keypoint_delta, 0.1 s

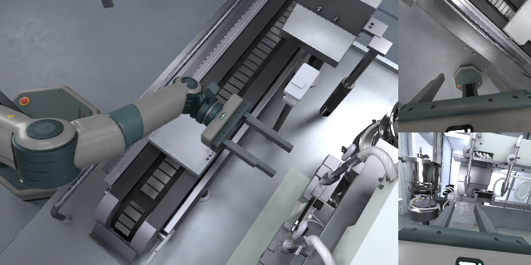R 179 762 228, 80 0 -60, -60 0 -80, 59. L -223 705 668, 0 100 0, 15 0 -99, 128. Camera 1053, 1 93 36, 100 -1 0

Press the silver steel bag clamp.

R513506490496501494505501506 L500500500500500500500500500
